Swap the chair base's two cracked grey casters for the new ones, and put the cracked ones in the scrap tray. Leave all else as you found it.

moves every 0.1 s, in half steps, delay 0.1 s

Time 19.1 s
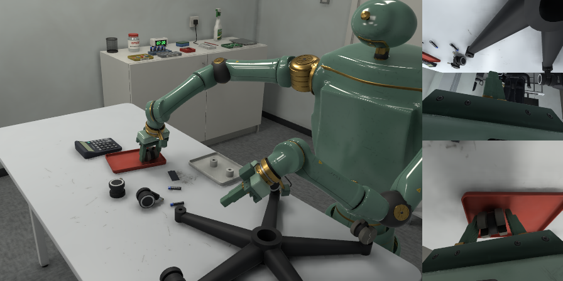C525 R449673582480595523425500434054e515593609 L513644467425566501498499400000e619639458

R511438487500498500500
R513436471499488497500
R512448453499476496500
R512466441498468495500
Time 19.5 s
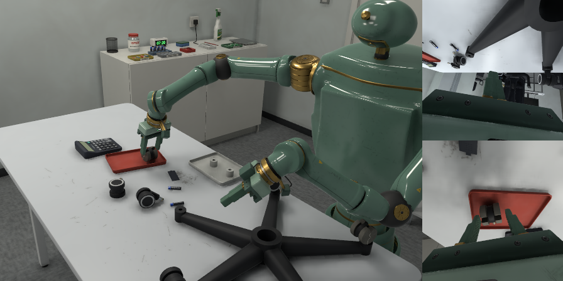C525 R451662577479596521429500429054e516590611 L514644467425566501498499400000e619639458

R513480433498464495524
R512488430498464493500
R511490427499464496500e485498471
R510492429499462497500e488496474
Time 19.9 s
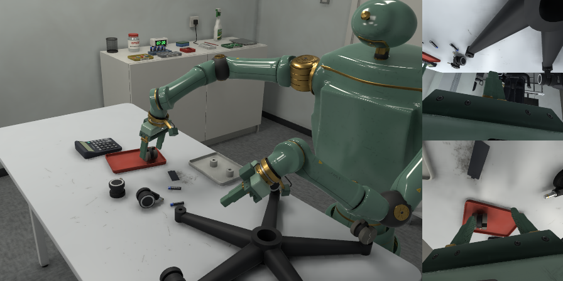C525 R454657562479597514450502413078e514590608 L513644467425566501498499400000e619639458

R512490430497462497500
R512490430497464497500
R512492430499464497500
R512492430498462499500
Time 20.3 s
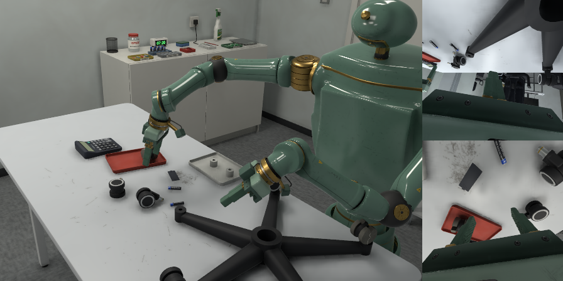C525 R456656547478597507477501403078e511590602 L513644467425566501498499400000e619639458

R512492430498462499500
R512492430497464501500
R512492430497464501500
R512490430499462502500
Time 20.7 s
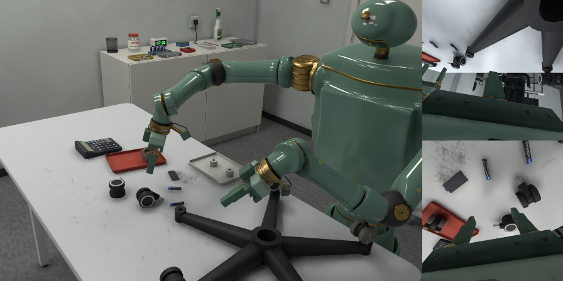C525 R459654531477597499505500400078e509591595 L513644467425566501498499400000e619639458

R510490429499462504500
R510492429499464504500
R510496436499466504500
R504512453499478504500
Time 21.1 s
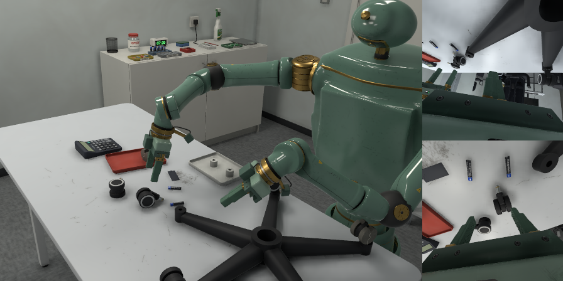C525 R461653516476597492533500406078e507592586 L513644467425566501498499400000e619639458

R499526472
R498520489
R499506497498500499500
hold
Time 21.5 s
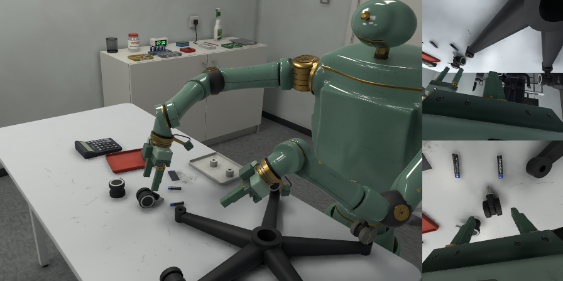C525 R461657510476597490539500408078e506595580 L513644467425566501498499400000e619639458

R502498501500500500500
hold
R500504500
R492526497
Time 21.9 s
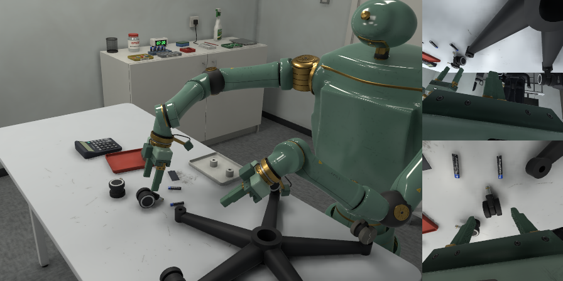C525 R461657510476597490540500408078e506595580 L513644467425566501498499400000e619639458

R486550493500498500500e500516477
R484556492
R483548494
R489540496
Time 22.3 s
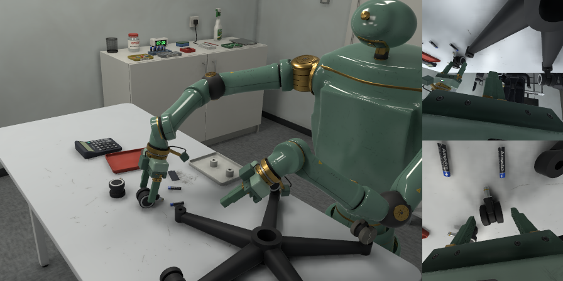C525 R458667509477597490540500408078e506598576 L513644467425566501498499400000e619639458

R491530495
R494518498
R498508499
hold
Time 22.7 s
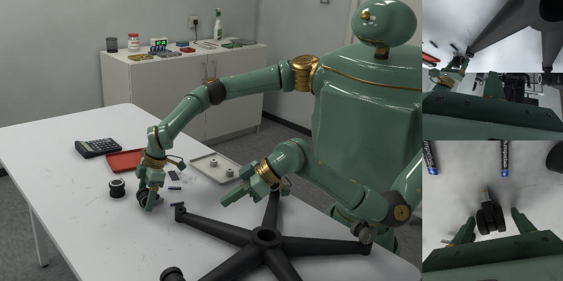C525 R456673508476597490540500408078e507602573 L513644467425566501498499400000e619639458

hold
R502498501500500500460
R502498501500500500460
R500498500500500500460
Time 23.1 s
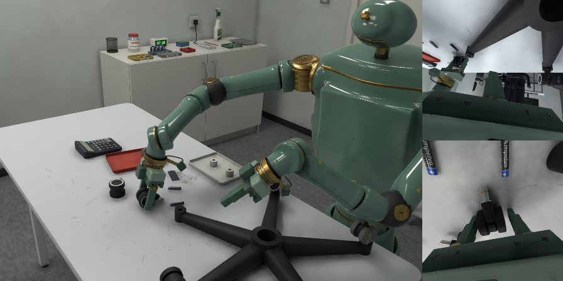C525 R456673508476597490540500409048e507602573 L513644467425566501498499400000e619639458

R500498500500500500490
R500498500500500500490
R502488501500500500490
R502472501
